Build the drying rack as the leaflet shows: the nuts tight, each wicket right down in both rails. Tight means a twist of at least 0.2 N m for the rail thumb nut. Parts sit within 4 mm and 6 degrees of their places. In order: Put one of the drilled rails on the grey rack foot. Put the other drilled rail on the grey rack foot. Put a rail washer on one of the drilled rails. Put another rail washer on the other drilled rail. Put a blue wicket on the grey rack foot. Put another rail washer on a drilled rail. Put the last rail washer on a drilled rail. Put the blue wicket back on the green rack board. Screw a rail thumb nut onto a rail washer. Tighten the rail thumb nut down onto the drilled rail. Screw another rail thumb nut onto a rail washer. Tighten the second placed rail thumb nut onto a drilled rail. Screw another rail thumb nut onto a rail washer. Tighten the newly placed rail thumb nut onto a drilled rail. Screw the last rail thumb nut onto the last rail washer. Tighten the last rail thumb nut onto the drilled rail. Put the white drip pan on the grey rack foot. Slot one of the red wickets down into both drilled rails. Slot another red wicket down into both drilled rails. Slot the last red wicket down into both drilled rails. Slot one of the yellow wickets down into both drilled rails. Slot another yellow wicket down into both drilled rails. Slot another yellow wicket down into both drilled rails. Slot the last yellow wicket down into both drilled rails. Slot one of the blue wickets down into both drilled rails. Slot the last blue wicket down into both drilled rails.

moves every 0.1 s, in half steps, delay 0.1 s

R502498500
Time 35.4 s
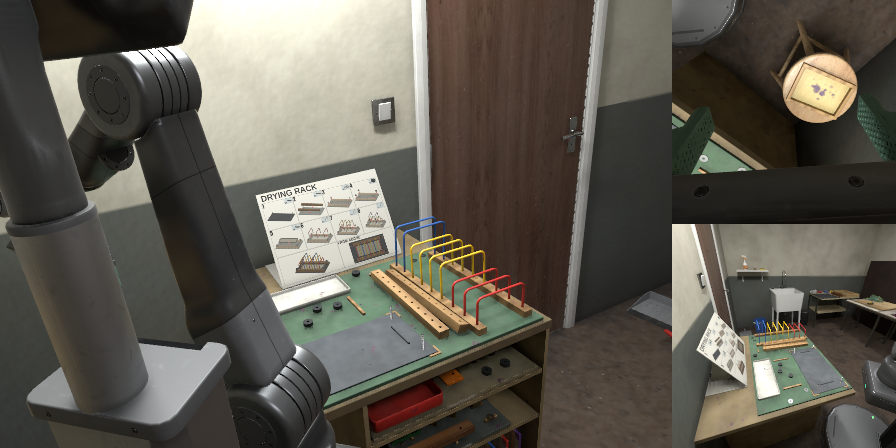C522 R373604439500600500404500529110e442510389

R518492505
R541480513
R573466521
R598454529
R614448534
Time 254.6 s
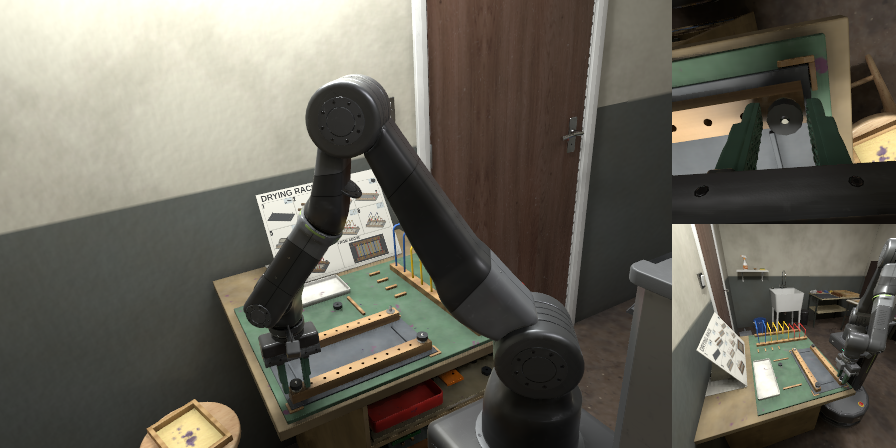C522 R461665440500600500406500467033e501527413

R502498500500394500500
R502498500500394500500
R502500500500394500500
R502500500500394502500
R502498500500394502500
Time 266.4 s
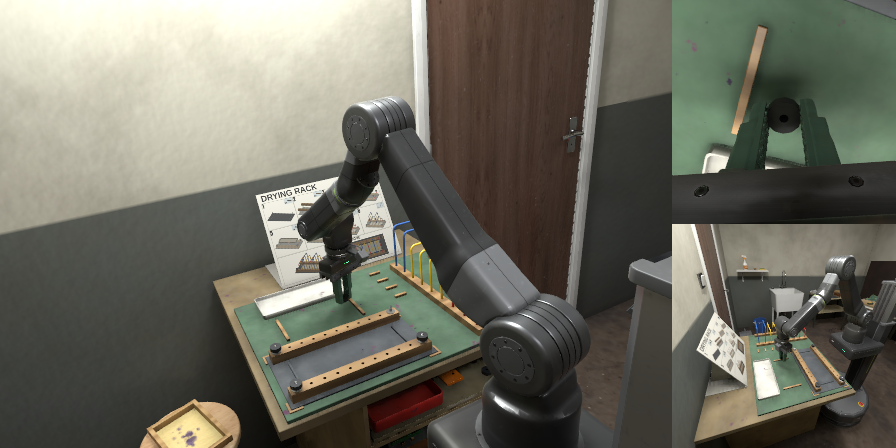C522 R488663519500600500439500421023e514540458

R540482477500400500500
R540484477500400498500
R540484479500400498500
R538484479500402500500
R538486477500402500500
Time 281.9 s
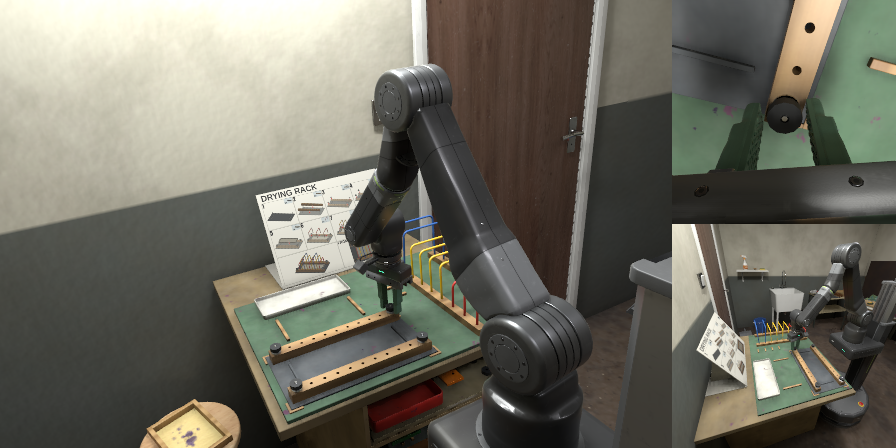C522 R516664504501600500430500571033e528528452

R500500500500390500500
R500498498500390500500
R500498498500390500500
R502500498500390500500
R502500498500392500500
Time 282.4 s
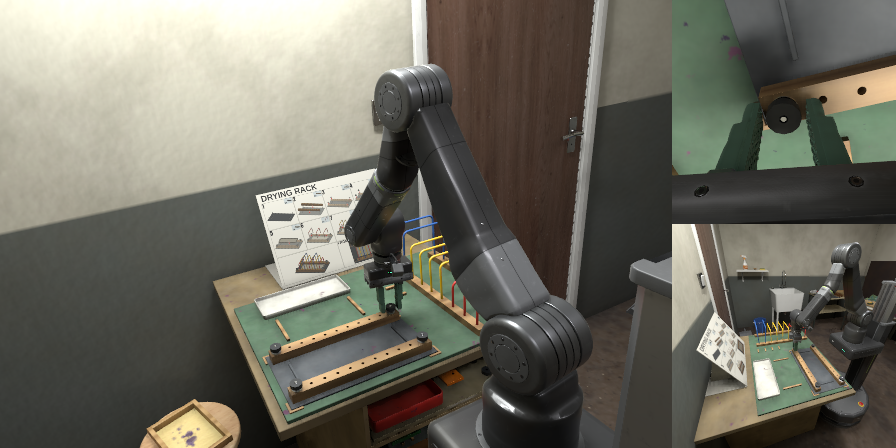C522 R516664503500600500407500464033e528528452

R502498498500392500500
R500498500500390500500
R500498500500390500500
R500498498500390500500
R502498498500390500500
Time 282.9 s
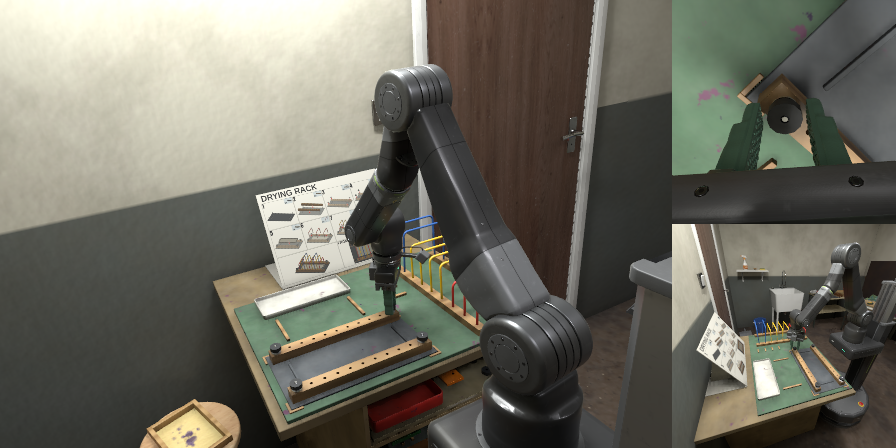C522 R516664503500600500485500401033e528528452

R500500498502392500500
R500500498502392500500
R500498498500390500500
R502498498500390500500
R502500500500390500500
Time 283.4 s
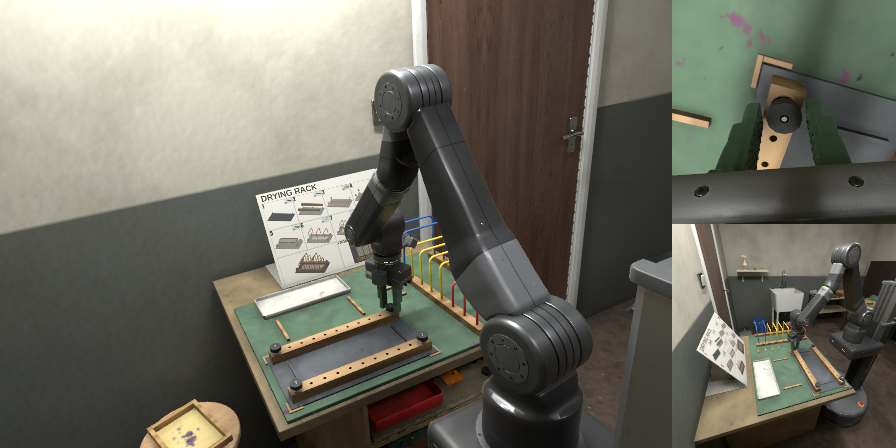C522 R516664503500600500579500438033e528528452

R502498500500390500467
R500498498500392500500
R500498498502398500500
R500500498502436500500
hold
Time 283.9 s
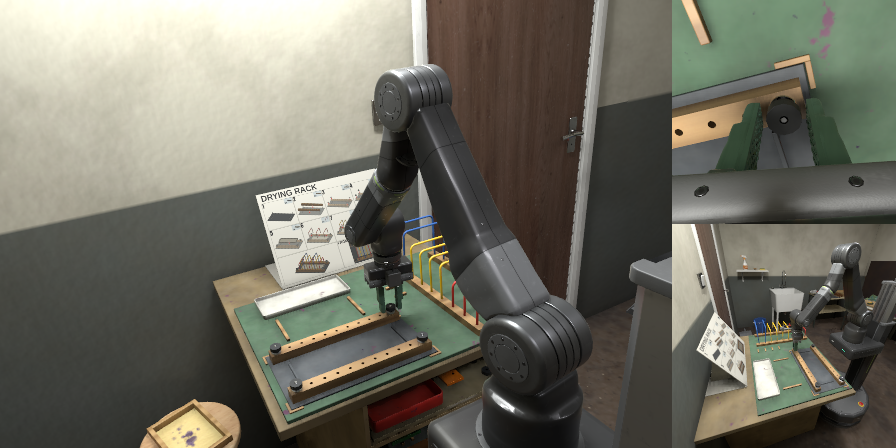C522 R517664503500600500597500526033e528528452

hold
R502500498500500500500
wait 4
R502498498500548500500
R502498498500594500500
R502498498500608500500
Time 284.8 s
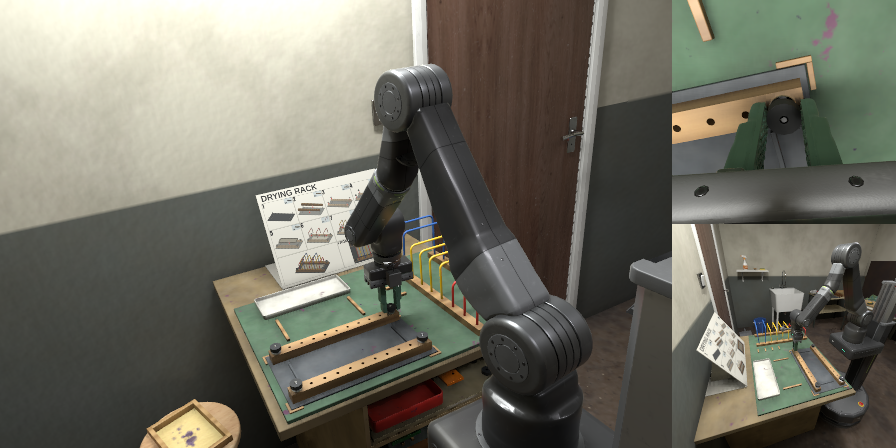C522 R517664503500600500598500520025e528528452

R502498498500608500500
R502498498500610502500
R500498498500610502500
R500498498500610500500
R500500498500610500500
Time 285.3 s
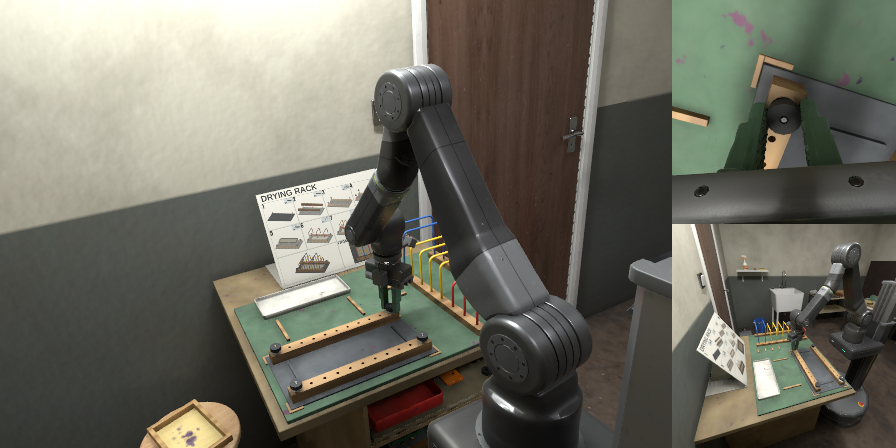C522 R516664503500600500567501425025e528528452

R500500498500610500500
R502500498500608500500
R502500498500608500500
R500500498500610500500
R500500498500610500500
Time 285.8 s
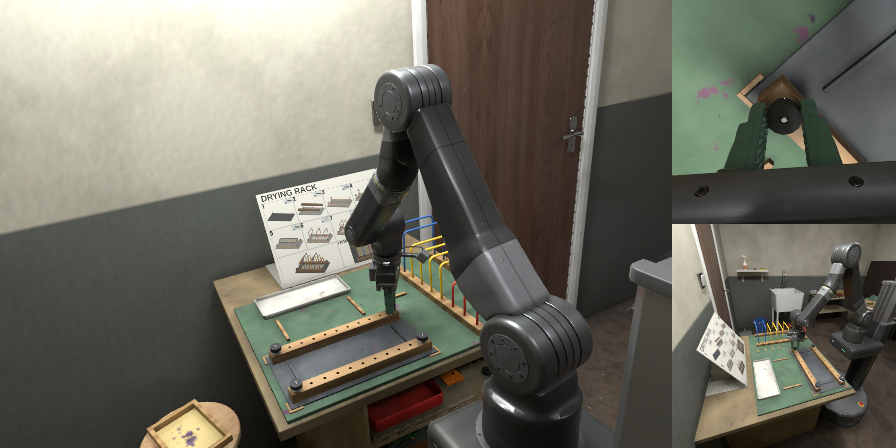C522 R516664503500600500479500402025e528528452

R502500498500610500500
R502500498500610500500
R502500500500610500500
R502500500500610500500
R502500500500610500500
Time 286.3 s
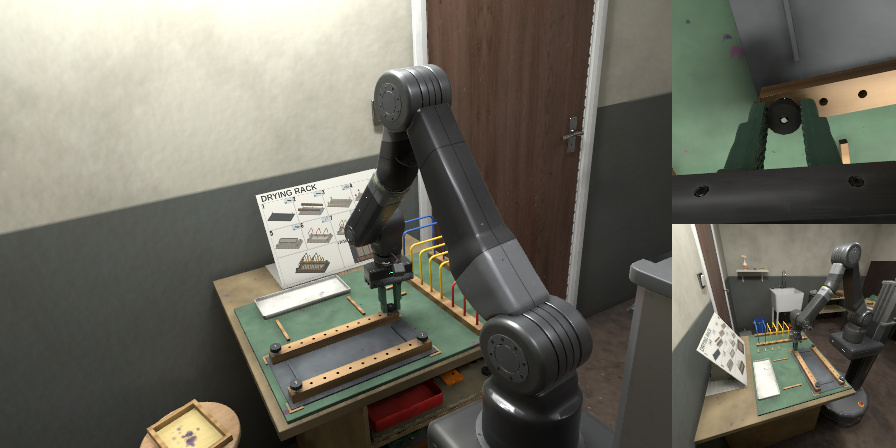C522 R516664503501600500402500481025e528528452

R502500500500610500500
R502500500500608500500
R502500500502608500500
R502500500502610500500
R502500500500610500500
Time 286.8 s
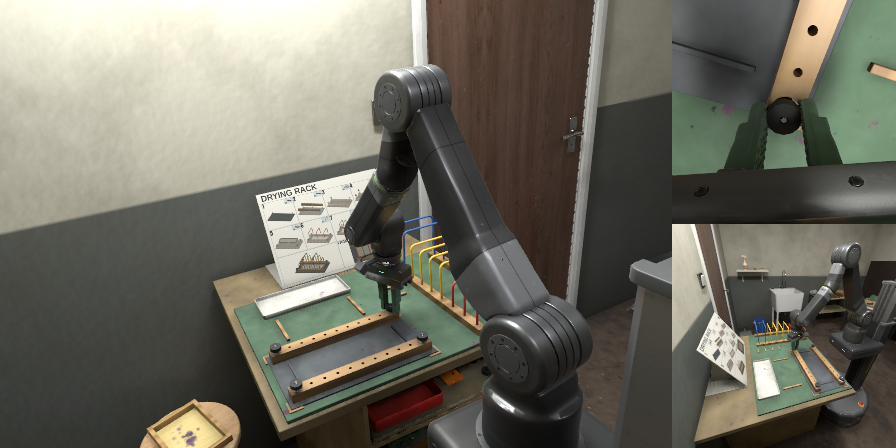C522 R516664503500600499427501568025e528528452

R502500500500610500500
R502500500500610500500
R502500500500610500515
R502500498500610500508
R502500498500602500500
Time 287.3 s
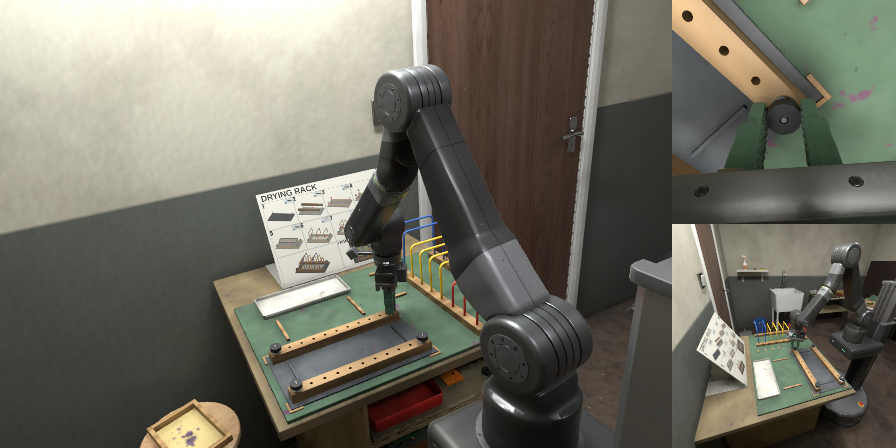C522 R516664504500600499534501594025e528528452

R502500498500562500500
R502498498502520500500
hold
R500498500500500500500
R500500500
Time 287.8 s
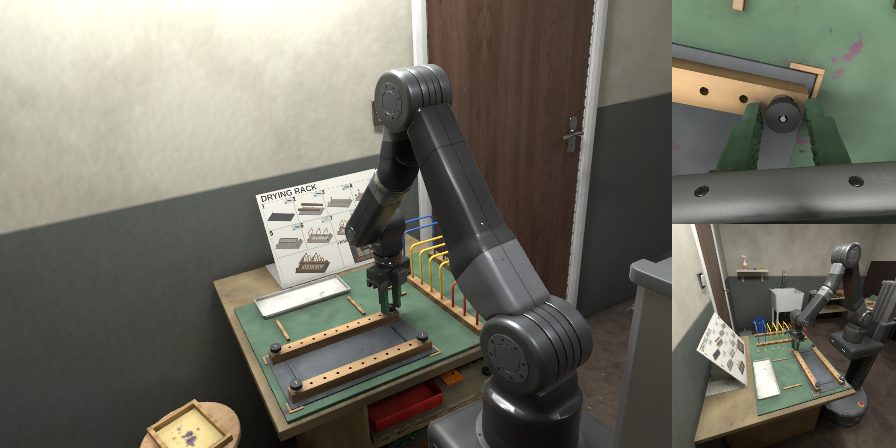C522 R517664503500600500574500567033e528528452

hold
hold
hold
R500498498500454500500
R500498498500406500500
R500500498500392500500
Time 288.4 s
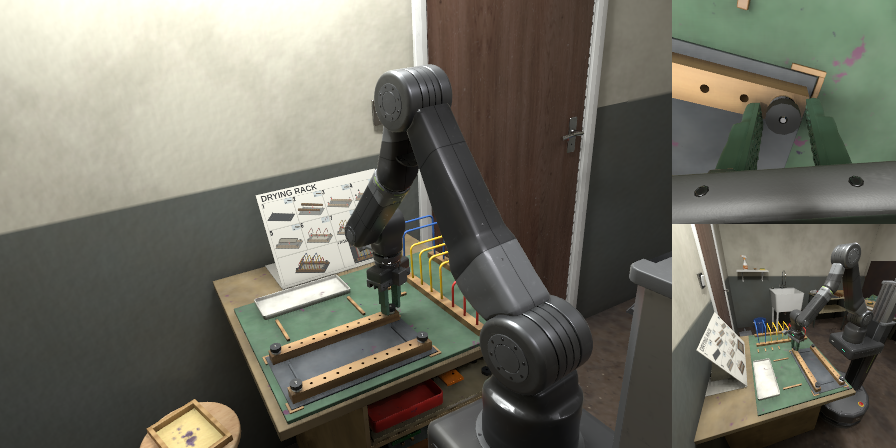C522 R517664504500600500571500571033e528528452

R502500498500390500500
R502498498500390500500
R502498498500390500500
R500498498500390500500
R500500500500392500500
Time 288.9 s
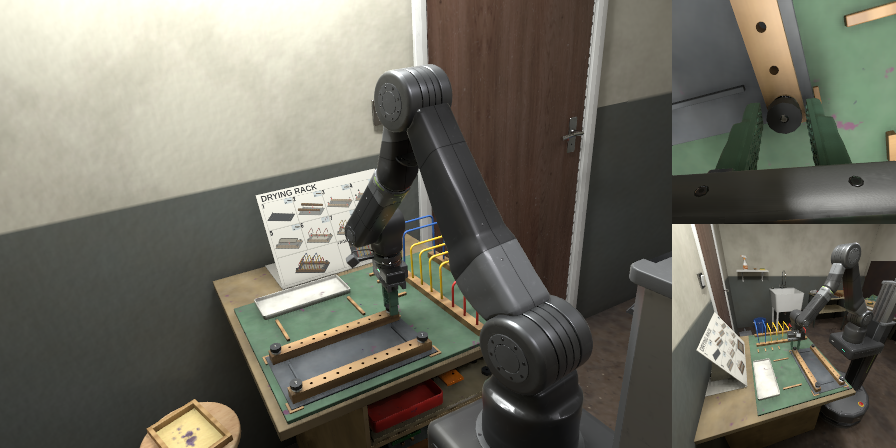C522 R516664504500600500465500594033e528528452

R500500500500392500500
R500498498500390500500
R500498498500390500500
R502498498500390500500
R502500500500390500500
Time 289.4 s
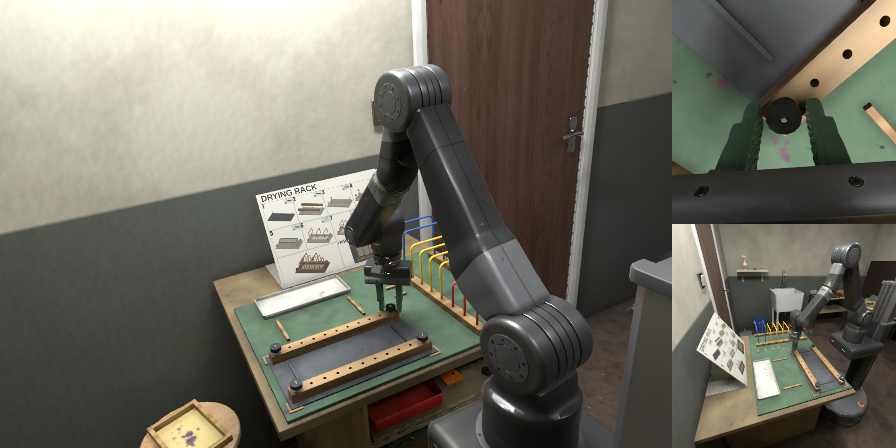C522 R516664503500600500401500516033e528528452

R500500500500390500500
R500498498500392500500
R500498498500392500500
R502498498500390500500
R502500498500390500500
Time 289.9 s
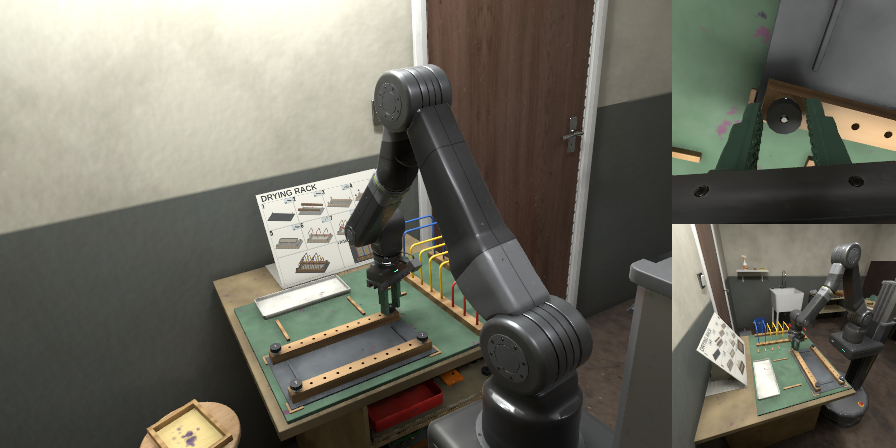C522 R516664503500600500437500422033e528528452

R502500498500390500500
R500498498500390500500
R500498498502392500500
R500498498502392500500
R502498500500390500500
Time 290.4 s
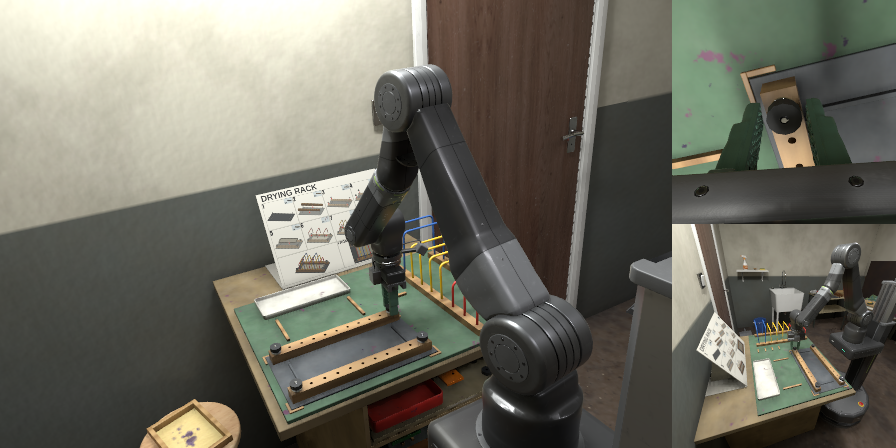C522 R516664503500600500537500407033e528528452

R502498500500390500500
R500500498500390500500
R500500498500390500467
R502498498500390500500
R502498498500398500500
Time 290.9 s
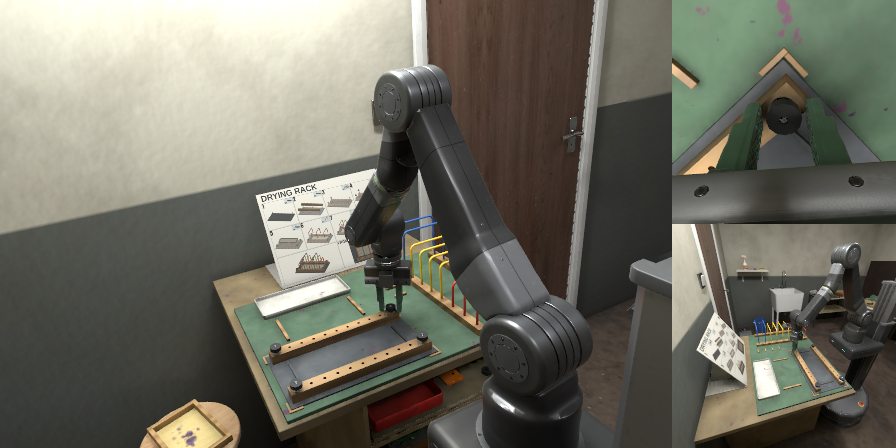C522 R517664503500600500597500476033e528529453

R502498498500438500500
R502498498500480500500
hold
hold
R502498498500546500500
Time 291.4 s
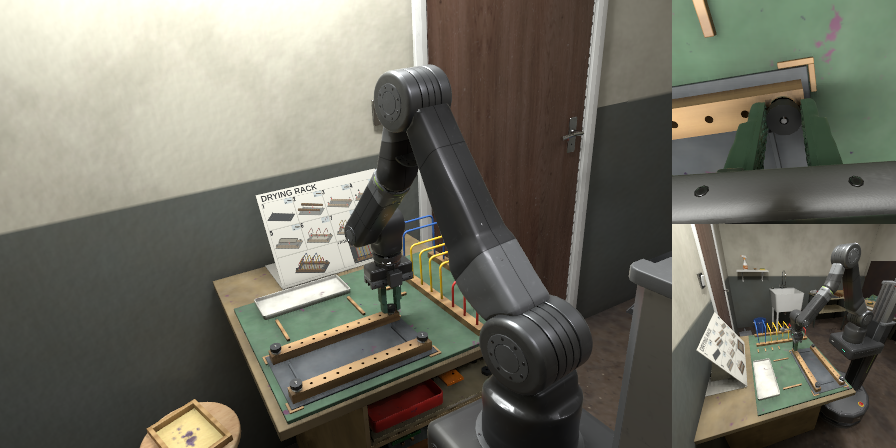C522 R517664503500600500594500535025e528528452

R502498498500594500500
R502500498500608500500
R502500498500610500500
R500500498500610500500
R500500498500610500500
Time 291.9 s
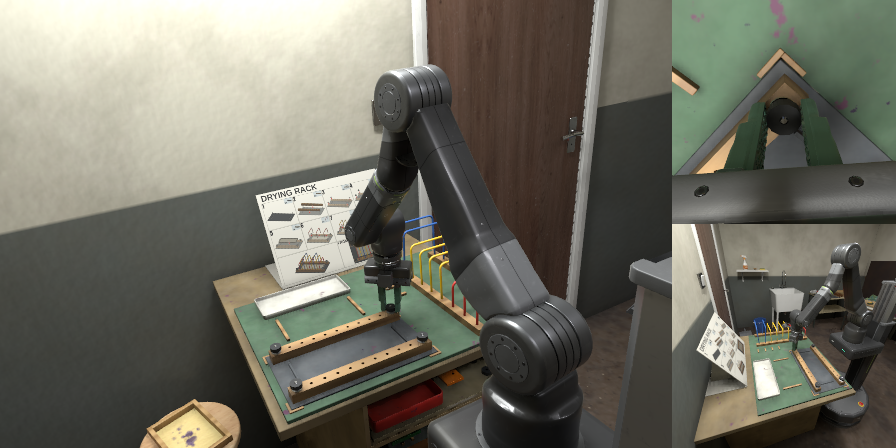C522 R517664503500600500595500469025e528528453

R500500498500610500500
R500500498500610500500
R500500500500608500500
R500500500500608500500
R500500500500610500500
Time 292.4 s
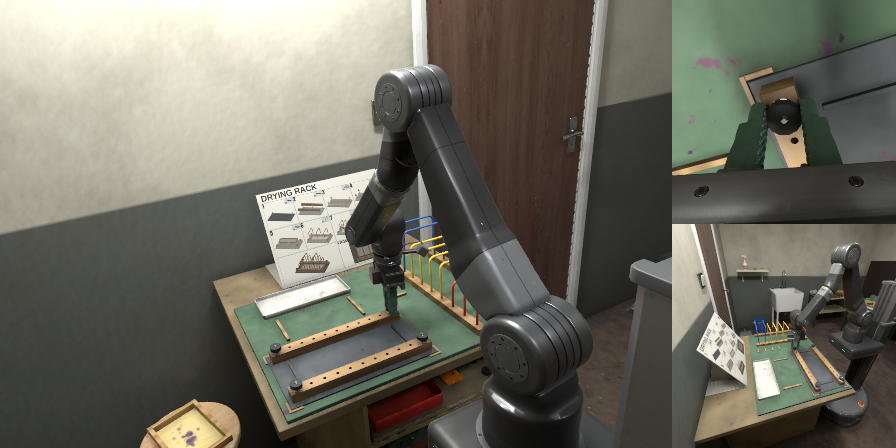C522 R516664503500600500510500400025e528528453

R500500500500610500500
R500500500500610500500
R500500500500610500500
R500500500500610500500
R500500500500610500500
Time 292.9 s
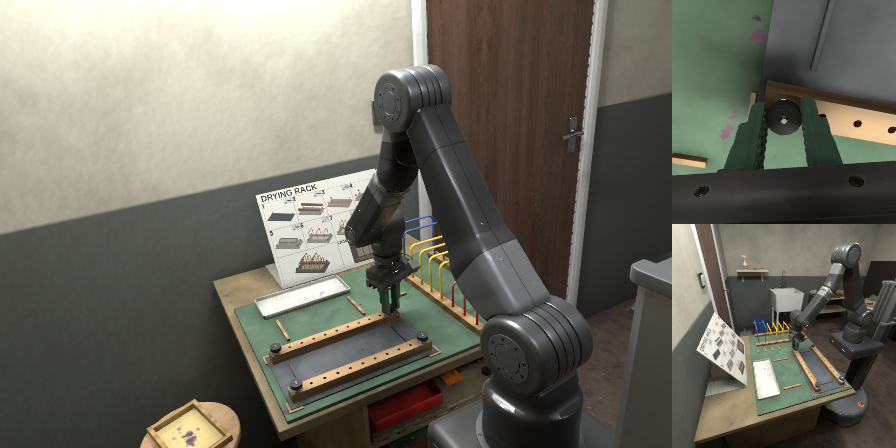C522 R516664503500600500418501442025e528528452

R500500500500608500500
R500500500500608500500
R502500500500610500500
R502500500500610500500
R502500500500610500500
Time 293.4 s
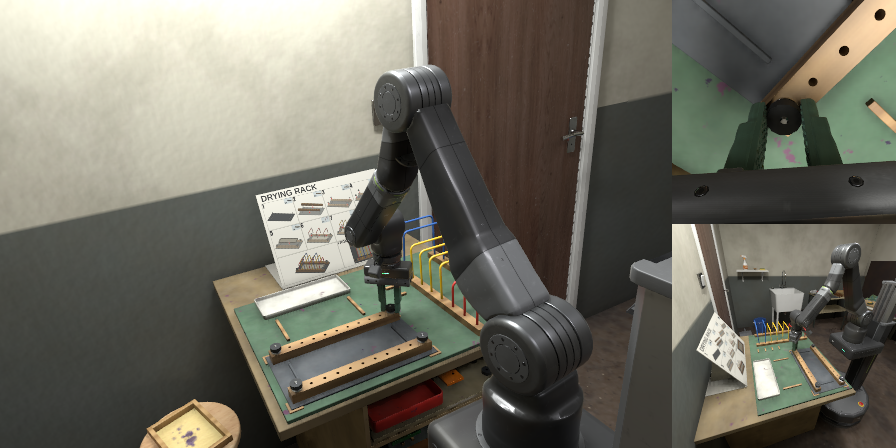C522 R516664503500600500405500533025e528529453

R502500500500610500500
R502500500500610500500
R502500500500610500500
R502500500500608500500
R502500500500608500515
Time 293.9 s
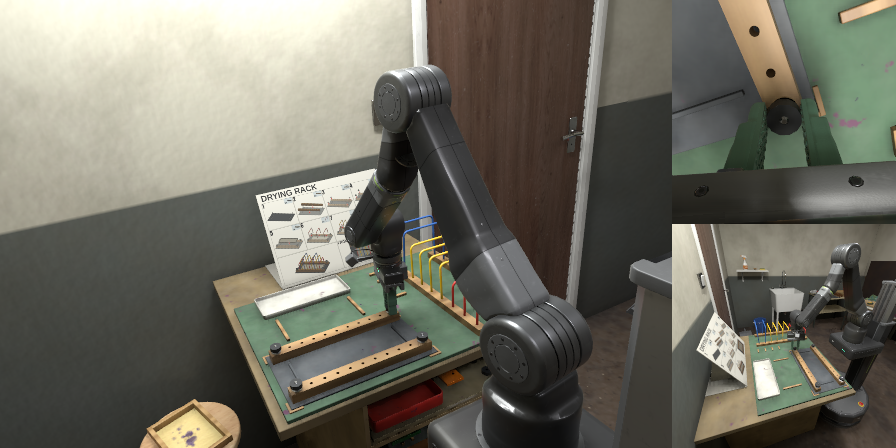C522 R516664504500600500492500600025e528529453

R502500500500610500508
R502500500500602500500
R502500498500564500500
hold
hold
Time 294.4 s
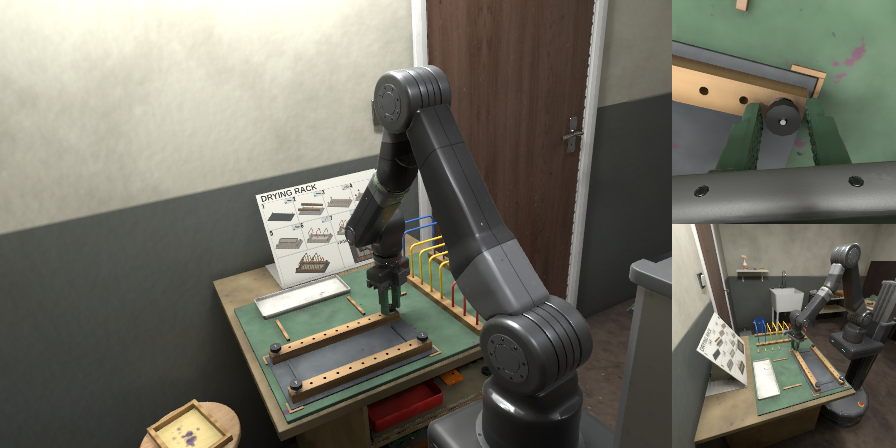C522 R517664504500600500573501568033e528529453

hold
R500498500500452500500
R500498500500406500500
R502500498500390500500
R502500498500388500500
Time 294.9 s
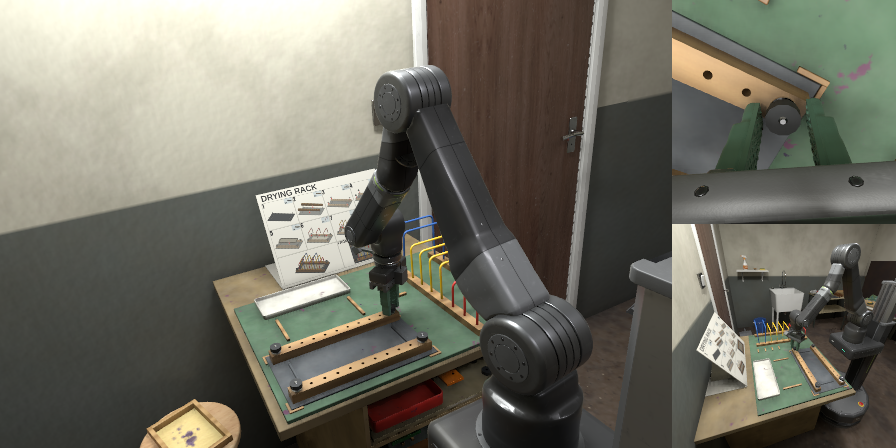C522 R517664504500600499546500589033e528529453

R502498498500390500500
R500498498500390500500
R500498498500388500500
R500498498500388500500
R500500500500390500500
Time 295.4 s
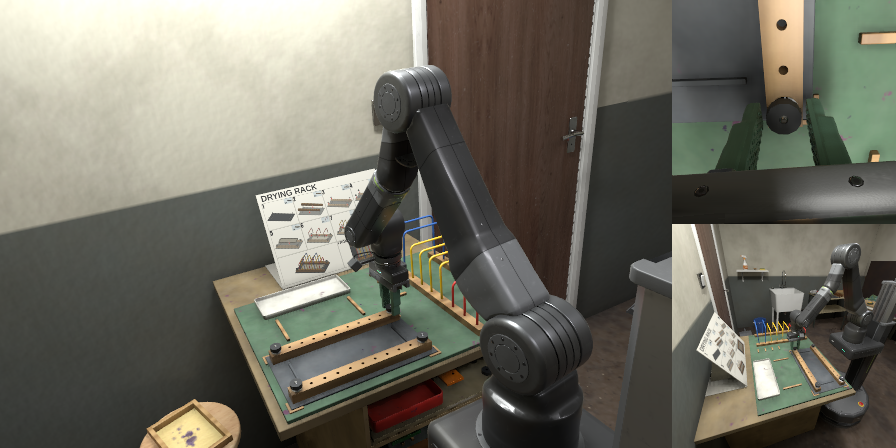C522 R516664504500600500454501589033e528529453

R500500500500390500500
R502498498500390500500
R502498498500388500500
R502498498500388500500
R500500498500390500500
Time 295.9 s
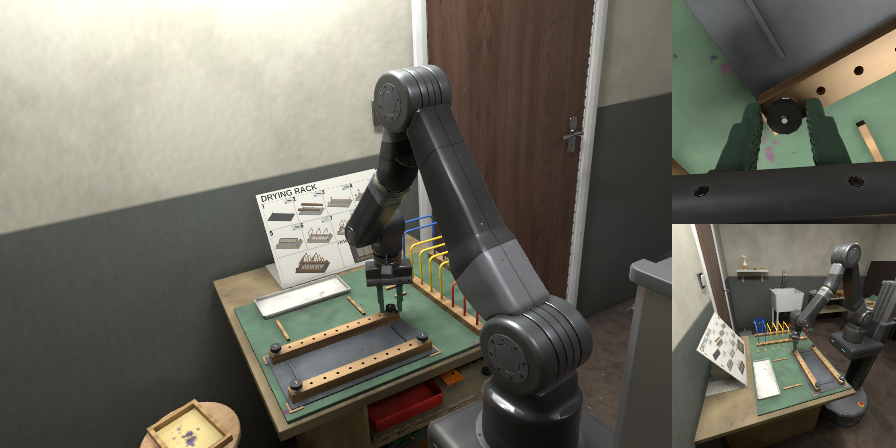C522 R516664503501600500400501502033e528529453

R500500498500390500500
R500500498500388500500
R502498500500388500500
R502498500500390500500
R500498498500390500500
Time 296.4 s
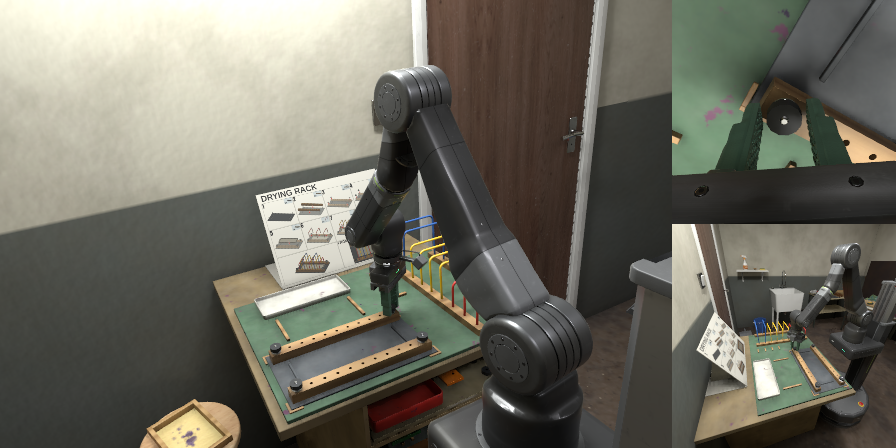C522 R516664503500600500450500413033e528529453

R500498498500390500500
R500498498500390500500
R500500498502388500500
R500500498502388500500
R502498498500390500467
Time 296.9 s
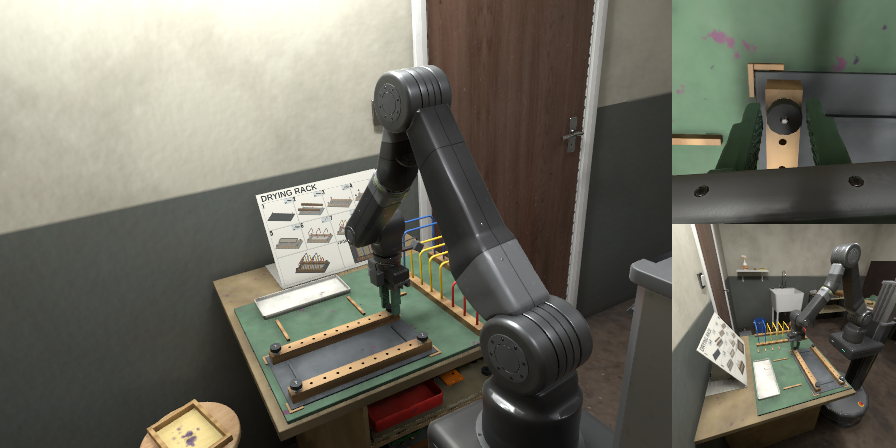C522 R516664503500600500551500414033e528529453

R502498498500390500500
R500498500500396500500
R500498498500436500500
R500500498500478500500
hold
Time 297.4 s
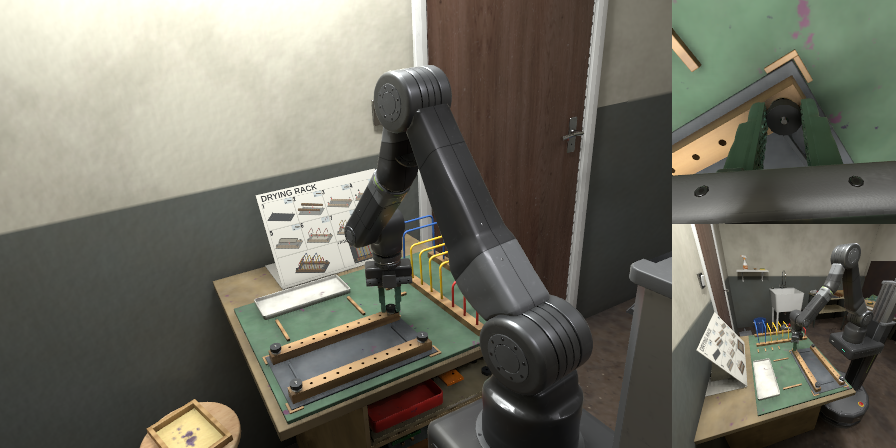C522 R517664503500600500600500499025e528529453

hold
hold
hold
R500500498500540500500
R500500498500578500500
R500500498500590500500
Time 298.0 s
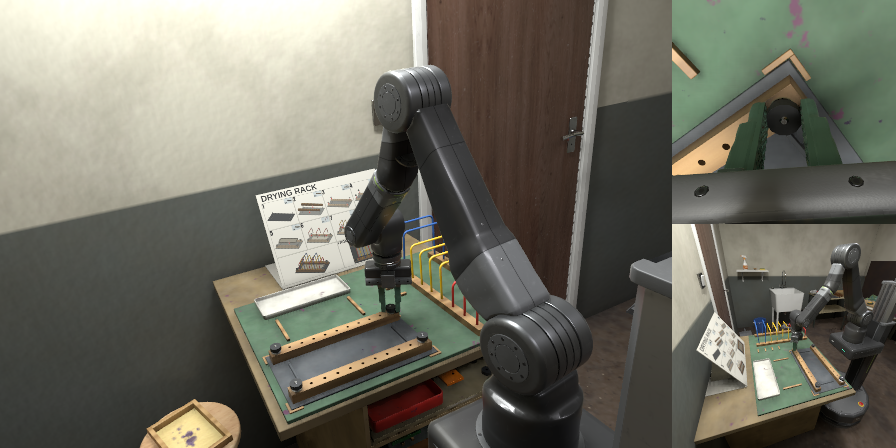C522 R517664503500600500598500480024e528529453

R500500498500590500500
R500500498500590500500
R500500498500590500500
R500500498500590500500
R500500498500590500500
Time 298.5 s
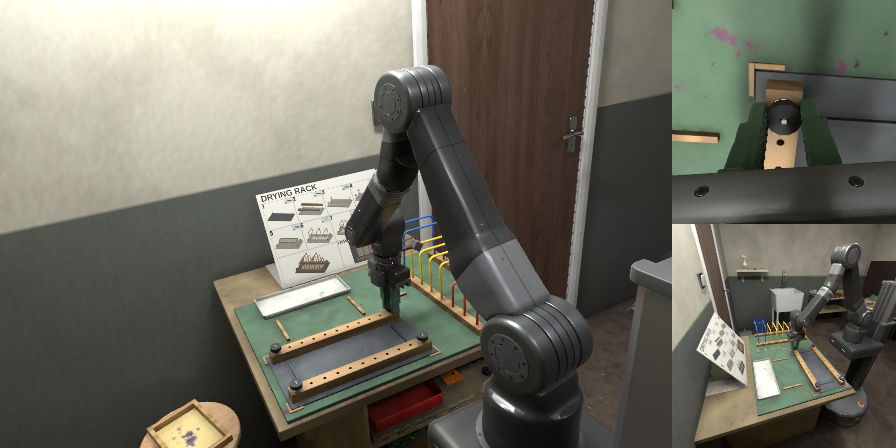C522 R517664503500600500548500412024e528529453

R500500500500590500500
R500500500500590500500
R500500500500590500500
R500500500500590500500
R500500500500590500500
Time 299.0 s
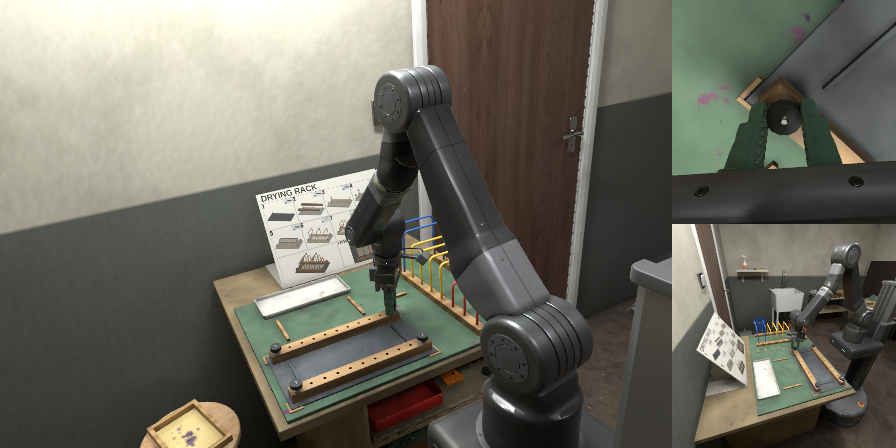C522 R516664503500600500464500407024e528529453

R500500500500590500500
R500500500502590500500
R500498500502590500500
R502498500500590500500
R502500498500590500500
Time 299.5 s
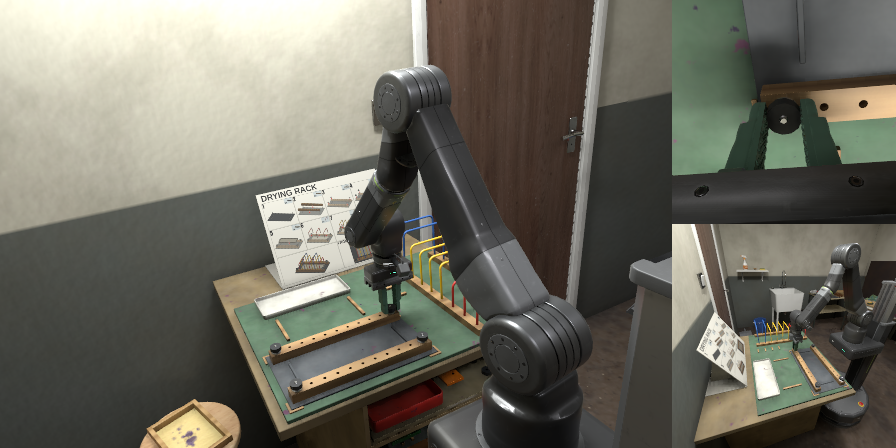C522 R516664503501600500406501466024e528529453

R500498498500590500500
R500498498500588500500
R500498498500568502500
R500498498500486500500
hold
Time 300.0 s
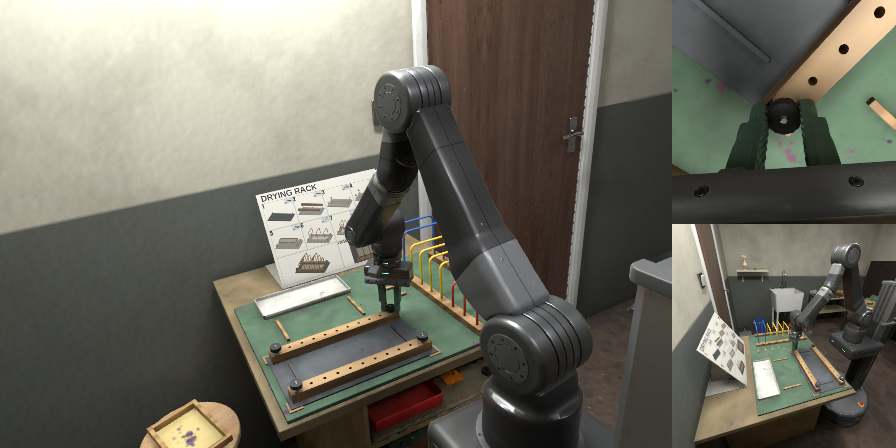C522 R516664504500600500406500534023e528529453

hold
hold
hold
R500498500500512500500
R500498500500526500500
R500498498500534500500
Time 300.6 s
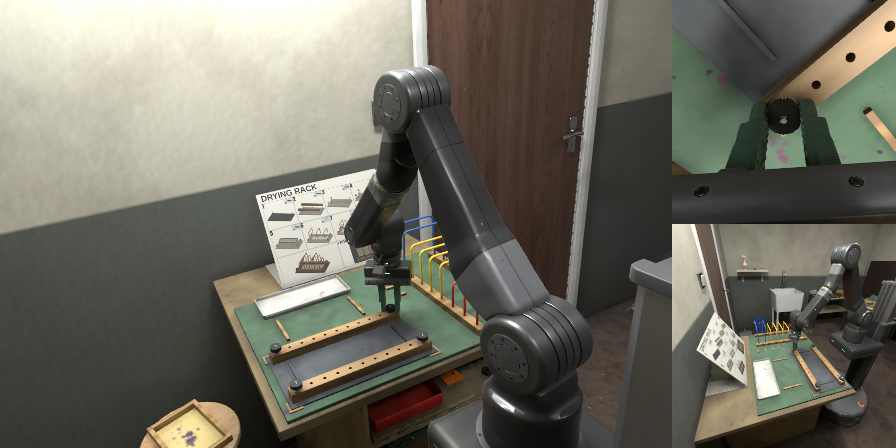C522 R516664504501600500403501524023e528529453

R500498498500536500500
R500498498500528500500
R500498498502520500500
R500498498500496500500
hold
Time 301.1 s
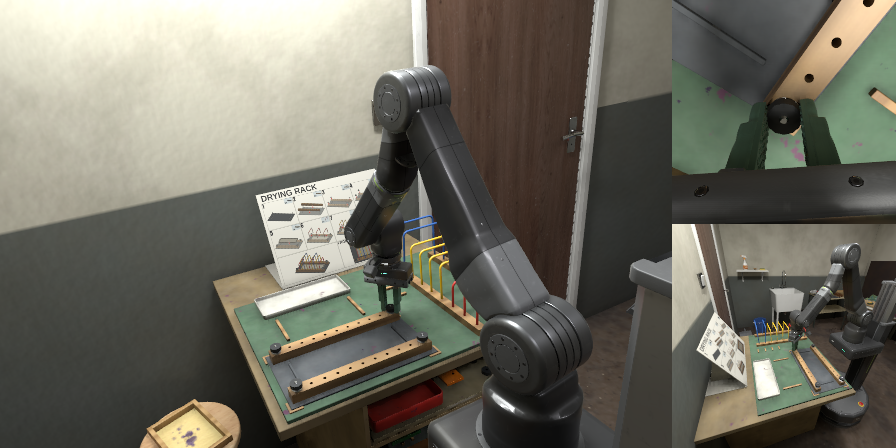C522 R516664504501600500410501544023e528529453

hold
hold
hold
R500498498500498500514
R500498498500498500512
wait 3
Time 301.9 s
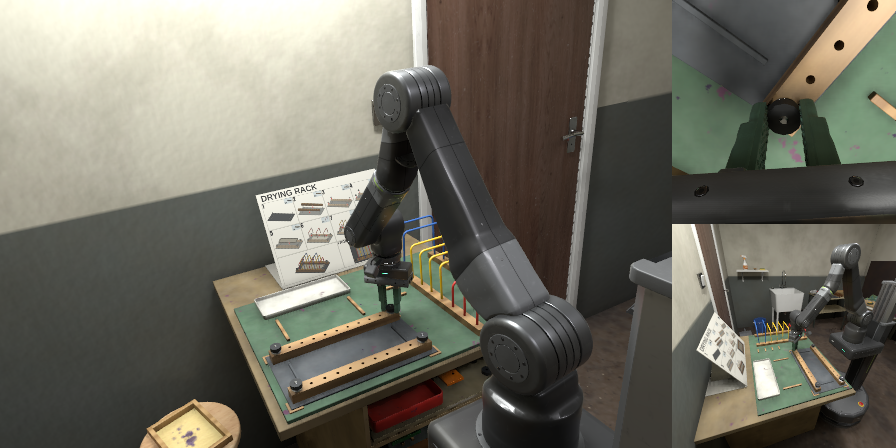C522 R516664503501600499409501541023e528529453

hold
R502500500
hold
hold
R500470498
R498438504500498500500
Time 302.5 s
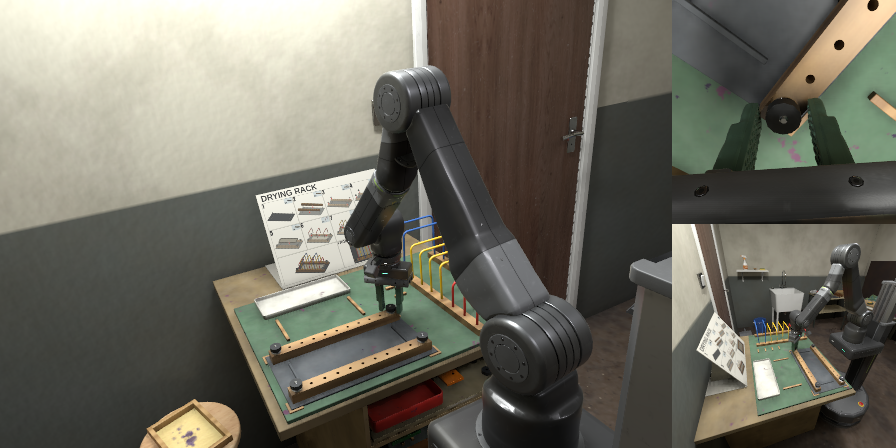C522 R516664504501600499408501540035e528529453

R487412521500488500500
R473406544500476500500
R455428571500464500500
R442456592500454500483
R437480604500450500500
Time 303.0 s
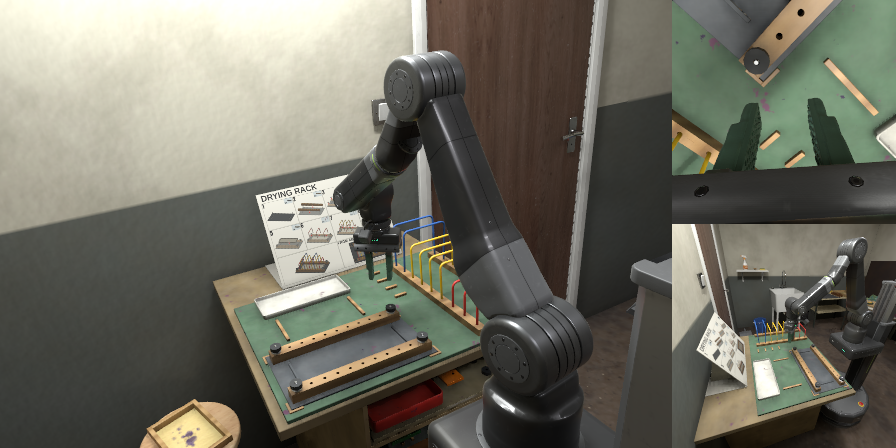C522 R510644513501600500403501524035e531524447

R437494606500448500500
R437506604500448502500
R439520600502448502500
R446548589502456502500
R457572571502466502500
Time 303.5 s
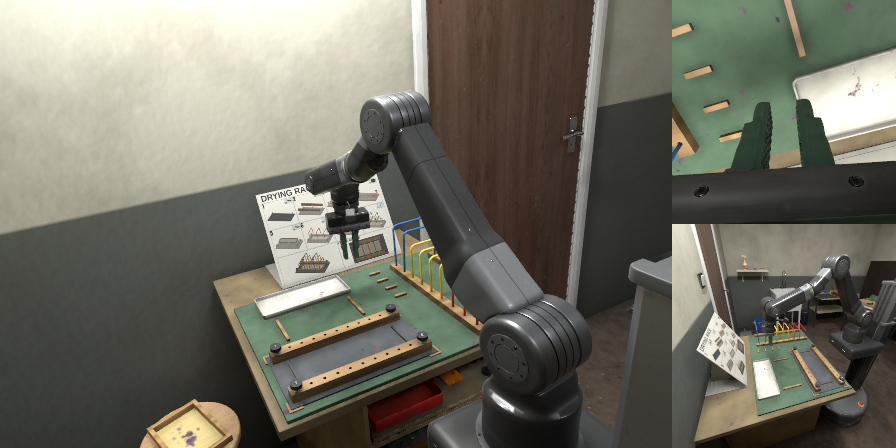C522 R492643542501600499403501474018e520542465

R475574542502478500500
R491560515
R498532502
hold
hold
